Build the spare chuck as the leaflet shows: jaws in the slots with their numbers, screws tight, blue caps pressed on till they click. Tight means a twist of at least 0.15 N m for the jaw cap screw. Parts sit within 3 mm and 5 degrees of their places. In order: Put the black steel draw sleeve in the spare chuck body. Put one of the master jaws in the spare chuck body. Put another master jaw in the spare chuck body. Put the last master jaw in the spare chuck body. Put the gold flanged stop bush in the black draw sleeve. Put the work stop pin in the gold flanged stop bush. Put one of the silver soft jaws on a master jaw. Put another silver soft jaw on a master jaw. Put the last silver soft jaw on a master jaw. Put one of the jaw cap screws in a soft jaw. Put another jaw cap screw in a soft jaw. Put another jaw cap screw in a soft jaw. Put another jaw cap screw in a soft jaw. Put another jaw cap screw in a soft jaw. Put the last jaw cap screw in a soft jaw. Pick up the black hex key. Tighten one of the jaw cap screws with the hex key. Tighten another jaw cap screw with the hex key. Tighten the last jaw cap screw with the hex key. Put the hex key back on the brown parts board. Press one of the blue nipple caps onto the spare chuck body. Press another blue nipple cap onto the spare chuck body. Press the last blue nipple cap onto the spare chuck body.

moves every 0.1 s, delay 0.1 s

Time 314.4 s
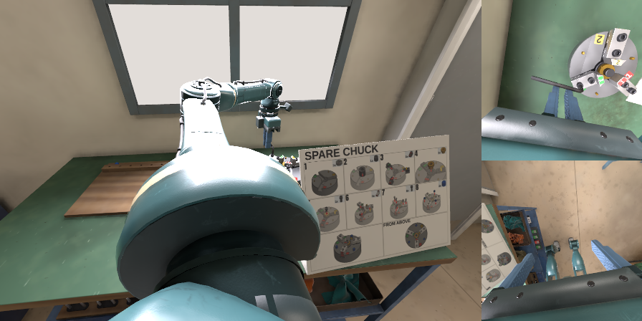C534 R615543228500600500517500401110e591521165 L533597417500600499525499403013e484541361 E580534

L530500469
L511500460
L489500459
L471500470
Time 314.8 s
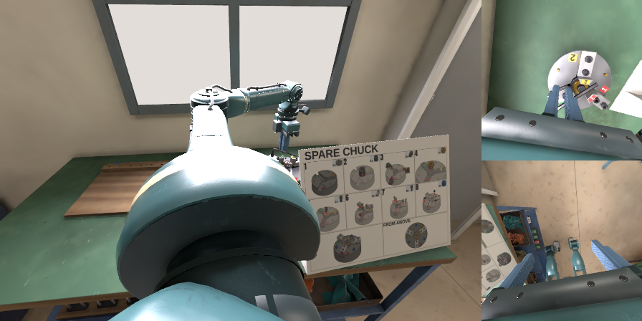C534 R615543228500600500517500401110e591521165 L542597404500600501525501403013e478534359 E580534

L458501487
L458501508
L468500529
L488500541
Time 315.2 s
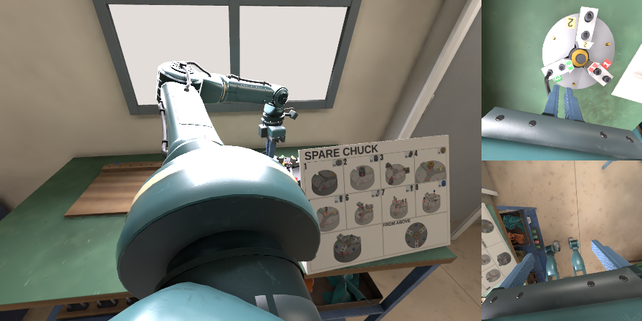C534 R615543228500600500517500401110e591521165 L526597402500600500525500403013e470526355 E580534

L510500543
L527500531
L539501513
L541501493
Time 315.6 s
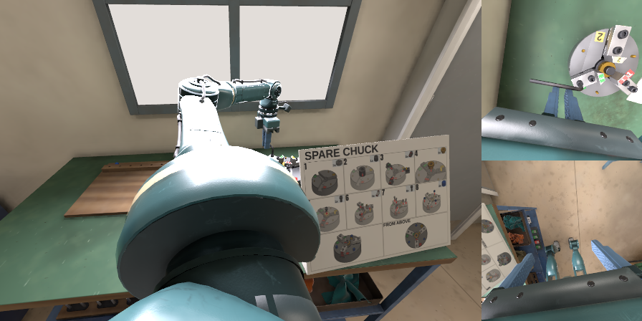C534 R615543228500600500517500401110e591521165 L531597417500600499525499403013e484539361 E580534

L535501473
L517499462
L494499458e470472492
L474500466e464466487
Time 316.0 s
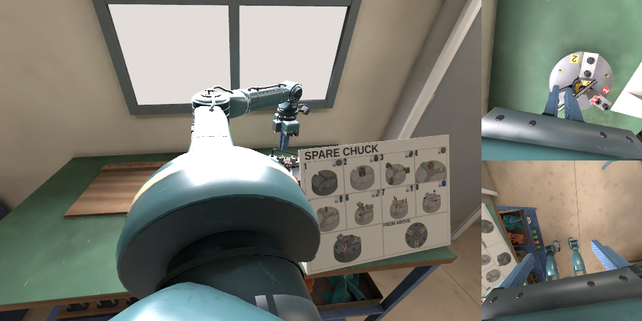C534 R615543228500600500517500401110e591521165 L542597405500600500525501403013e479535360 E580534

L460501482
L458501503
L465500525
L482500539
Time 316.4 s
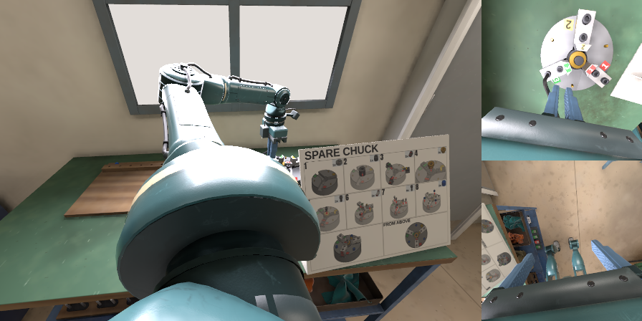C534 R615543228500600500517500401110e591521166 L527597401500600500525500403013e469526355 E580534

L503500543
L523501534
L538501519
L539501504
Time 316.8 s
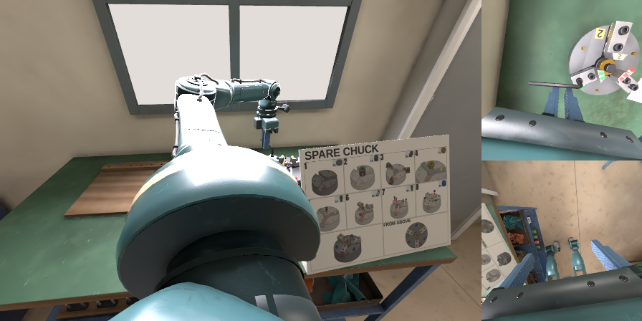C534 R615543228500600500517500401110e591521165 L530597416500600499525499403013e483539361 E580534

L529500494
L516499493
L507500496
hold
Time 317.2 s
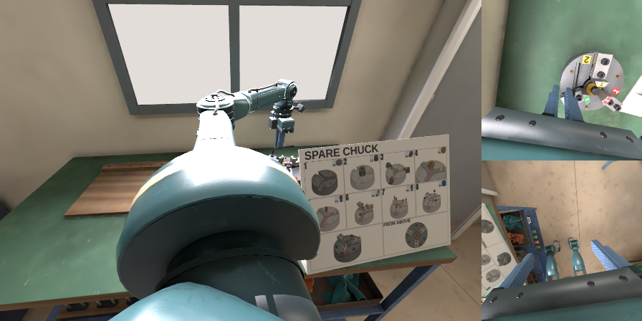C534 R615543228500600500517500401110e591521165 L541597415500600500525500403013e488543362 E580534

hold
hold
L495493501500500500505
L491486501
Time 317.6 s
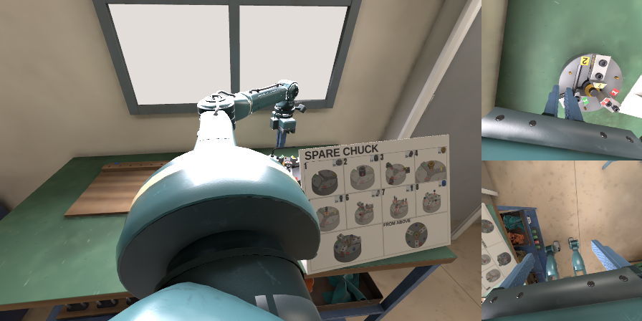C534 R615543228500600500517500401110e591521165 L541597415500600500525500403013e487543362 E580534

L489485493
L490490484
L491497482
L492504486
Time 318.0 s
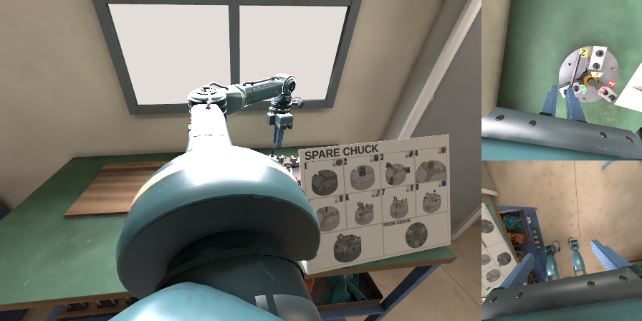C534 R615543228500600500517500401110e591521165 L537592411500600500525500403018e480535360 E580534

L495512493
L499516498
L501512500
hold
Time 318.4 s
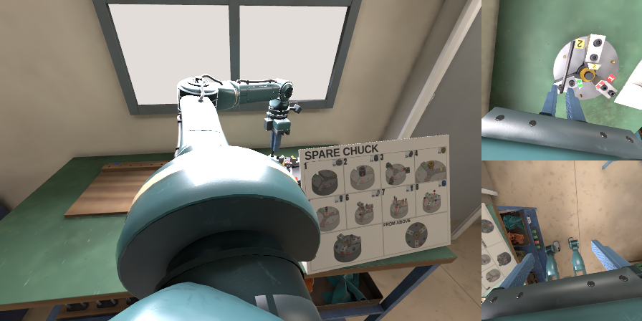C534 R615543228500600500517500401110e591521165 L535597408500600500526500403018e478534359 E580534

L500500500
hold
hold
L500500500500500500483
hold
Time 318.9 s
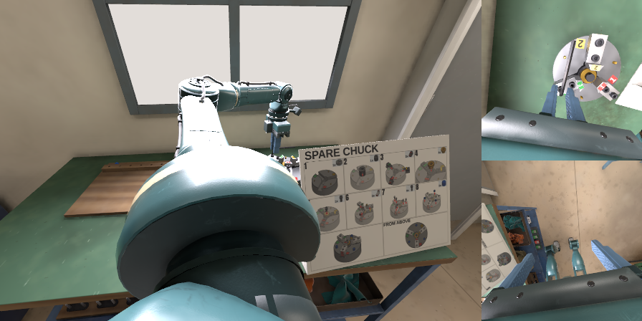C534 R615543228500600500517500401110e591521165 L535598408500600500525500403017e478534359 E580534

hold
hold
hold
hold
L500500499500507500500
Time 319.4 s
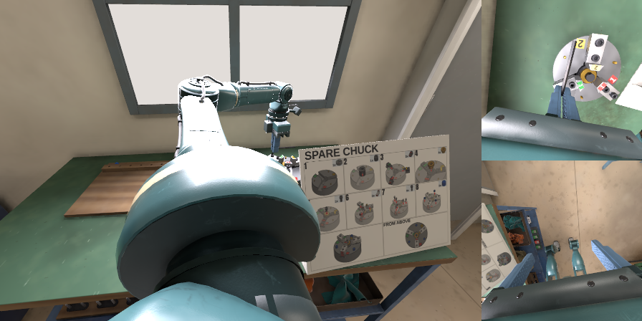C534 R615543228500600500517500401110e591521165 L535597408500600500525500403006e478534359 E580534

L500500499500521500500
L499500498500531500500
L499500498500533500500
L499500499500533501500
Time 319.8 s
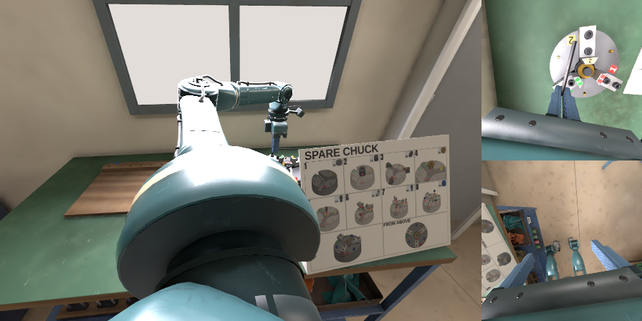C534 R615543228500600500517500401110e591521165 L535597407501600500492500400006e477533359 E580534

L498500499501534501500
L498500500501535501500
L498500500501535501500
L499500500502528501500
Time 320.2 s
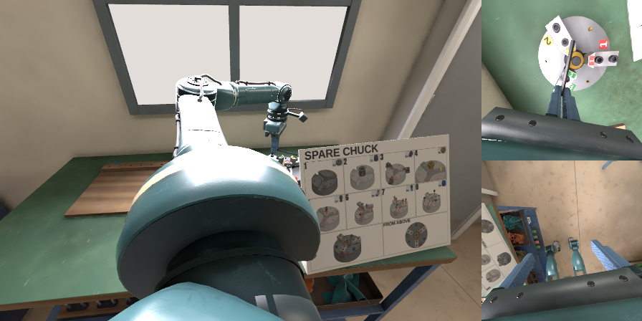C534 R615543228500600500517500401110e591521165 L535597407501600499446499416006e477533359 E580534

L499500501502515501500
hold
hold
L500501500501510500500
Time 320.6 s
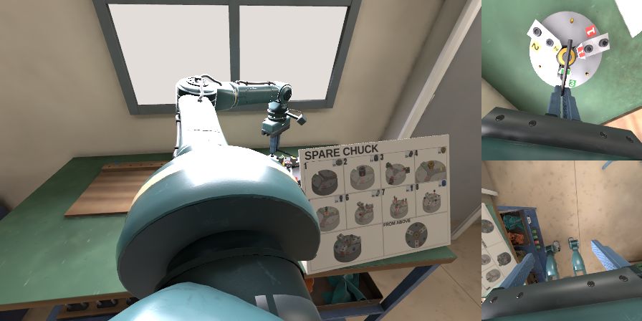C534 R615543228500600500517500401110e591521165 L534597407500600499432499426006e477533359 E580534

L500501500501516500500
L500501500501513500500
hold
hold
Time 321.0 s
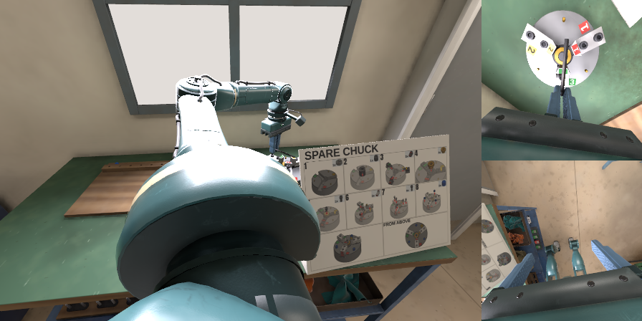C534 R615543228500600500517500401110e591521165 L534597407500600499423499436008e477533359 E580534

L500501500501490500500
L500501500501480500500
L501500500501484500500
L501499500500492500500
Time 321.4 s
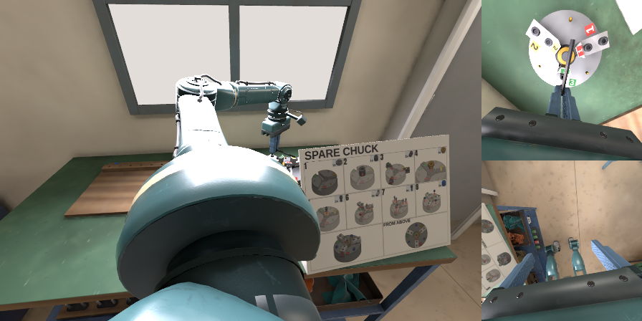C534 R615543228500600500517500401110e591521165 L534597407500600500436500423006e477533359 E580534

L501494499500497499500
L502489497500496499500
L508488488500486499500
L514491478500475500500
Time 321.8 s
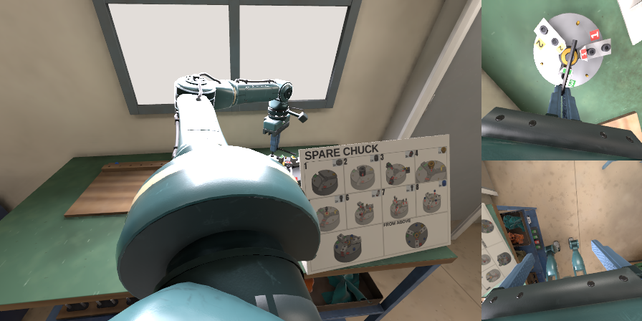C534 R615543228500600500517500401110e591521165 L535594406500600500444500417006e476532358 E580534

L518494471499466500500
L519497468499463500500
L517499472499468500500
L513500479499475500500
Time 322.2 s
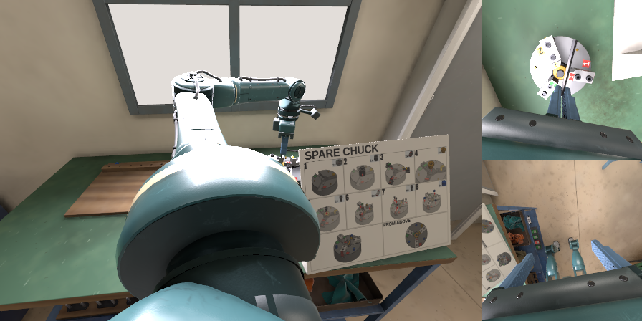C534 R615543228500600500517500401110e591521165 L543592393500600500490500401006e476531358 E580534

L509500487499483499500
L505501492500491500500
L502501496500496500500
hold
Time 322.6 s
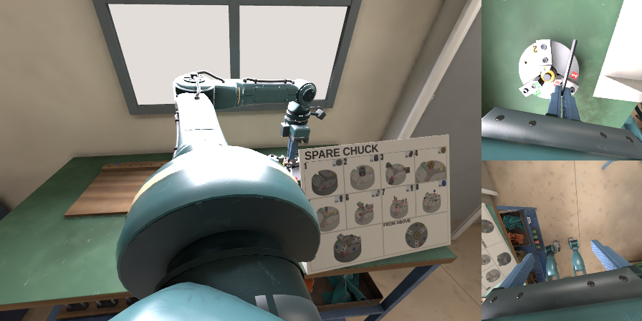C534 R615543228500600500517500401110e591521165 L546592388500600500511500401006e477532358 E580534

hold
hold
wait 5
L499503500500499500500
L498506499
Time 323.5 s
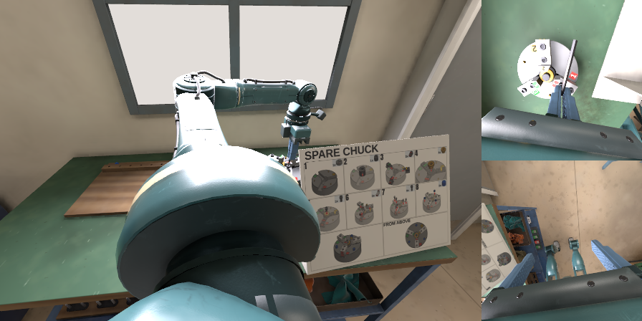C534 R615543228500600500517500401110e591521165 L546593388500600500513500401006e476531358 E580534

L499506499
L500504500
L501503501
L501503501
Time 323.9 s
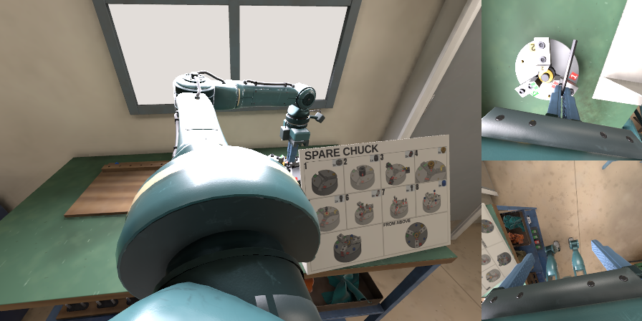C534 R615543228500600500517500401110e591521165 L546595388500600500513500401006e476531358 E580534

L500504500
L500505500
L500504500
hold
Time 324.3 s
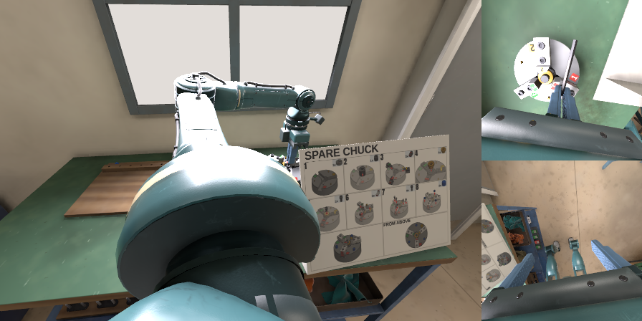C534 R615543228500600500517500401110e591521165 L546596388500600500513500401006e477532359 E580534

hold
L500502500500500500514
L500502500500500500507
hold
hold
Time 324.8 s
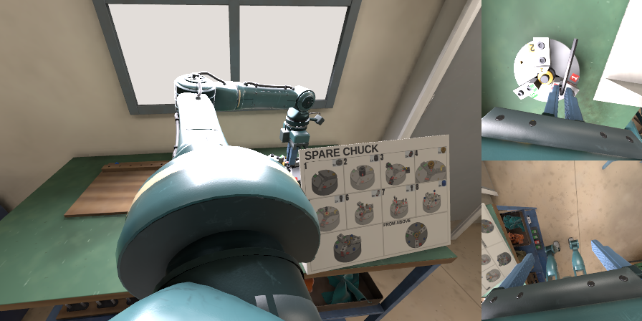C534 R615543228500600500517500401110e591521165 L546597388500600500513500401013e477532358 E580534

L494499498500495500500
L483499495500486500500e486489494
L475499501500485500500
L475499514500492500500
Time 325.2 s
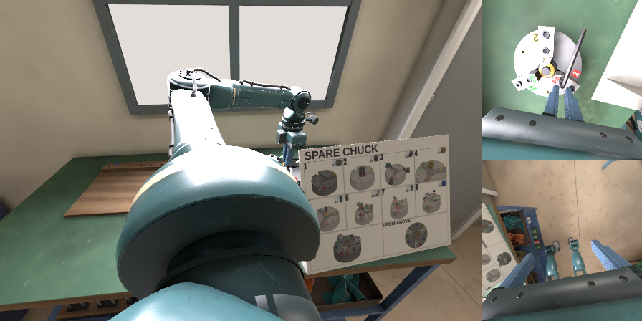C534 R615543228500600500517500401110e591521165 L539597387500600500528500404013e472528356 E580534

L491500525
L516500529
L535500518
L543501499500500500500
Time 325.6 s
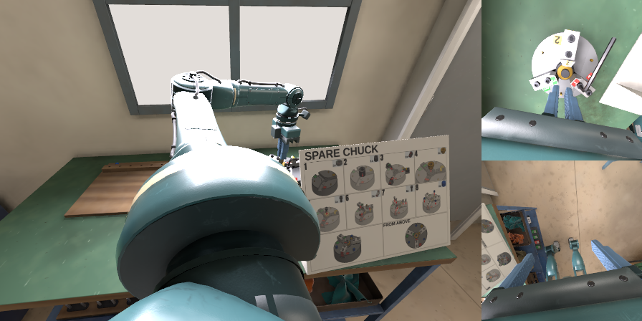C534 R615543228500600500517500401110e591521165 L544597397500600500529500404013e479535359 E580534

L536500479
L522500464
L502499459
L480500462
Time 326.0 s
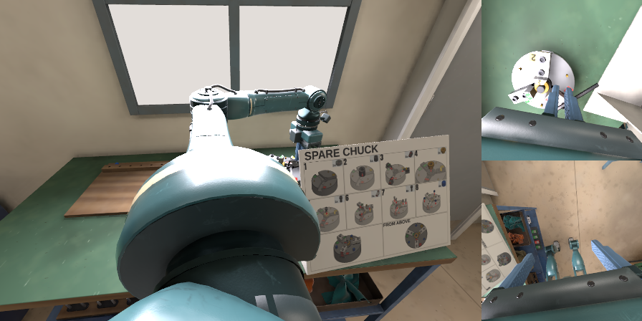C534 R615543228500600500517500401110e591521165 L553597384500600501529501404013e481537360 E580534

L464501477
L457501497
L462500518
L476500535
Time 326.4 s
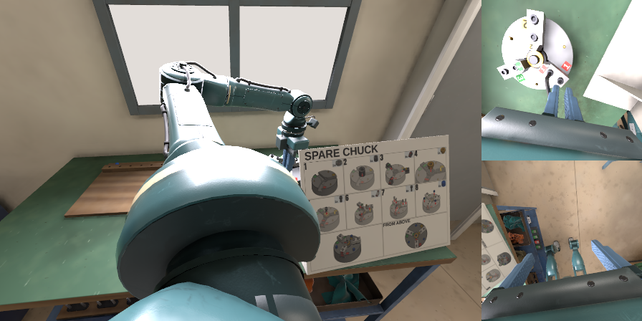C534 R615543228500600500517500401110e591521165 L537597382500600501529501404012e469524354 E580534

L496500542
L518500539
L534500525
L542501505
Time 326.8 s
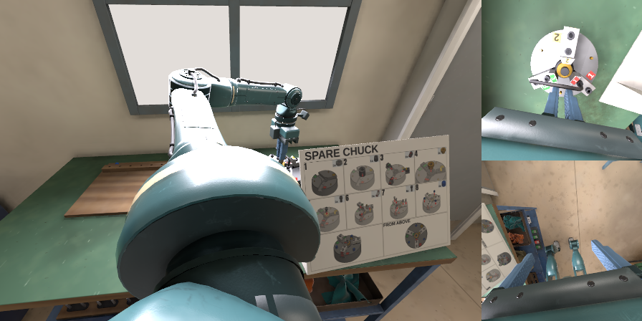C534 R615543228500600500517500401110e591521165 L545597397500600499529499404013e478533359 E580534

L539501484
L527500466
L507500459
L485500461e474476492
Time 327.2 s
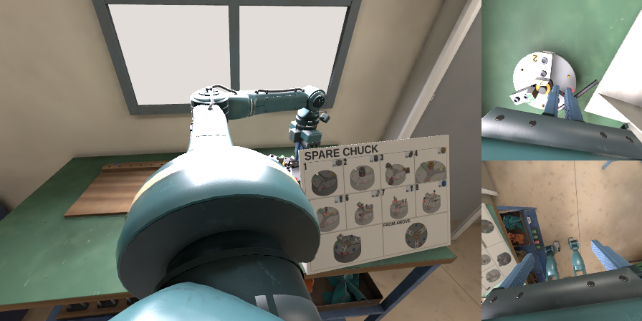C534 R615543228500600500517500401110e591521165 L554597385500600500529501404013e482538360 E580534

L467501473
L457500491
L460500512
L472500532
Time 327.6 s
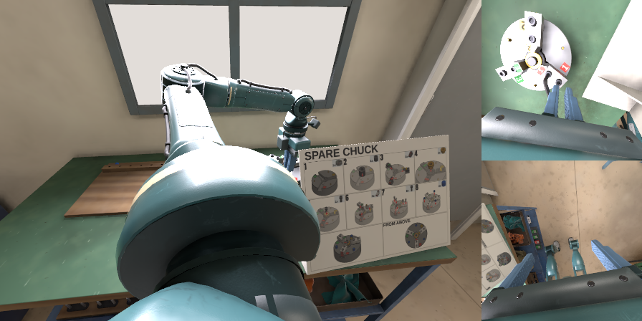C534 R615543228500600500517500401110e591521165 L538597381500600501529501404013e469525355 E580534

L491501542
L513500541
L530500529
L541501510
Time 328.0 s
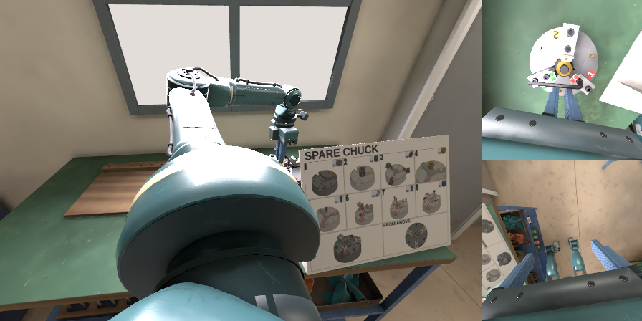C534 R615543228500600500517500401110e591521165 L542597397500600499529499404013e477532359 E580534

L541501489
L531500470
L512499460
L490500458
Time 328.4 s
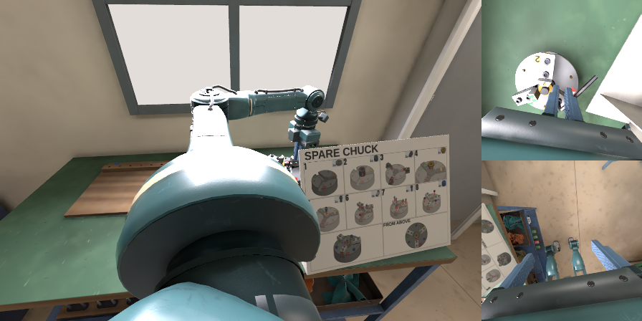C534 R615543228500600500517500401110e591521165 L554597386500600500529500404013e483538361 E580534

L471501469
L459501487e465467484
L459500507
L468500527
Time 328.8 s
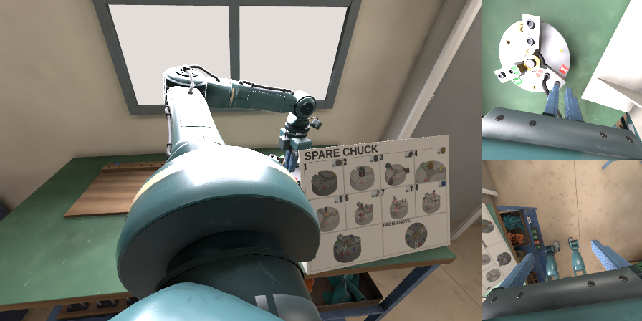C534 R615543228500600500517500401110e591521165 L539597380500600501529501404013e470525355 E580534

L486500540
L507500543
L526501533
L540501515
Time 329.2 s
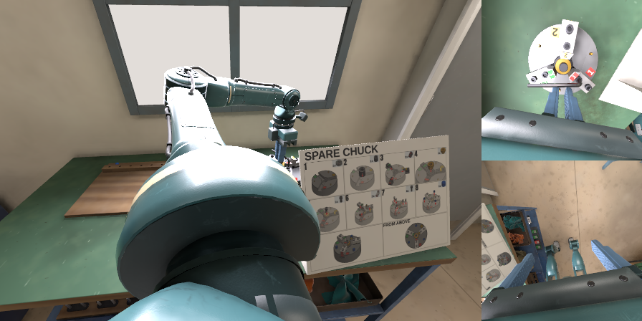C534 R615543228500600500517500401110e591521165 L543598397500600499529499404013e476532358 E580534

L541500494
L534500474
L518500462
L496500458
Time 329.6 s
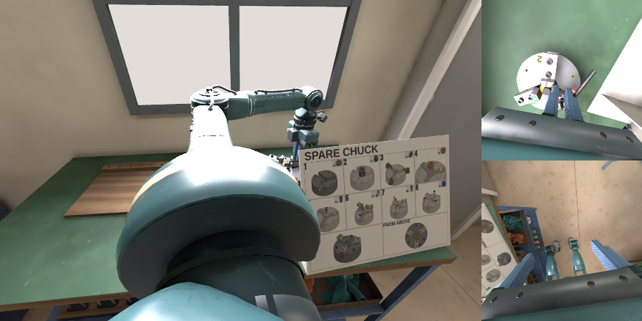C534 R615543228500600500517500401110e591521165 L554598387500600500529500404013e483539361 E580534

L475500466
L461501481
L458501502
L464500523
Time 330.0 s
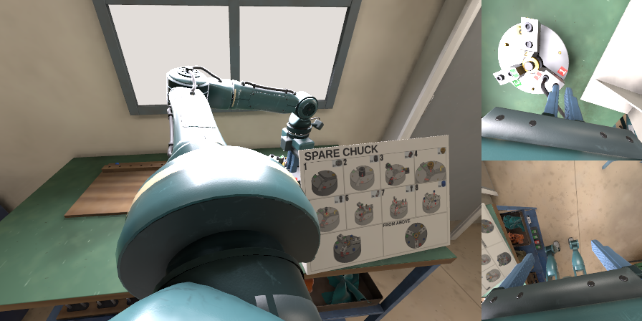C534 R615543228500600500517500401110e591521165 L540598379500600501529501404013e471525355 E580534

L481500537
L501500543
L522500536
L537500521
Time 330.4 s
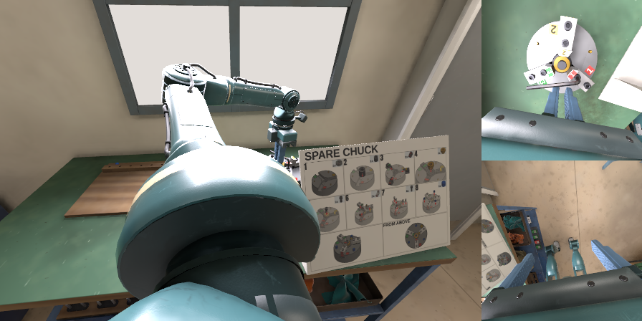C534 R615543228500600500517500401110e591521165 L539598396500600500529500404013e475530358 E580534

L538501506
L528501495
L517500493
L507499496
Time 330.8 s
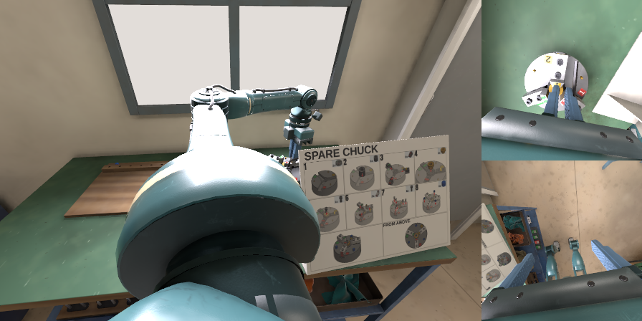C534 R615543228500600500517500401110e591521165 L552598395500600500529500404013e485540361 E580534

hold
hold
L495493501500500500505
L491487500
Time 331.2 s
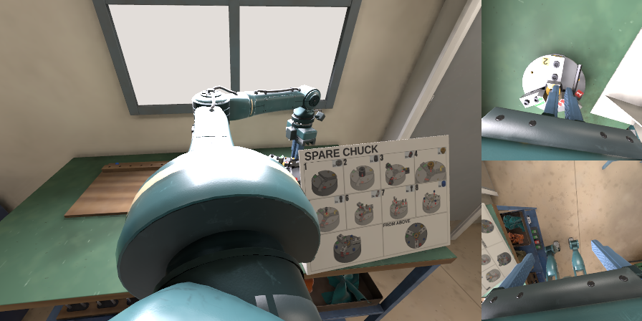C534 R615543228500600500517500401110e591521165 L551597395500600500529500404013e484540361 E580534

L490486492
L490491483
L491497482e485488495
L493503486
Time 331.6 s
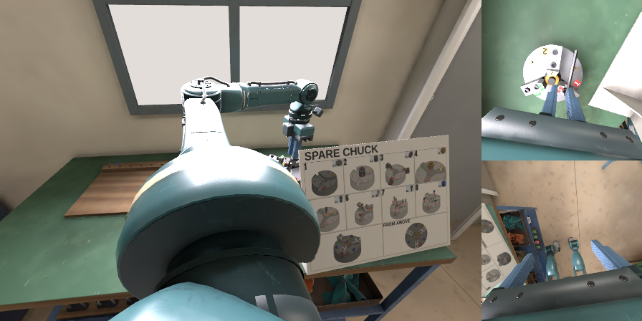C534 R615543228500600500517500401110e591521165 L547593390500600500529501404018e478534359 E580534

L496511493
L498517498
L500512500
hold
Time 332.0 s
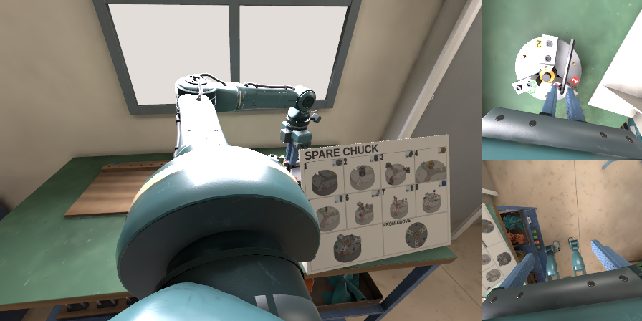C534 R615543228500600500517500401110e591521165 L546598388500600500529500404018e477533359 E580534

L500500500
hold
hold
L500500500500500500483
hold
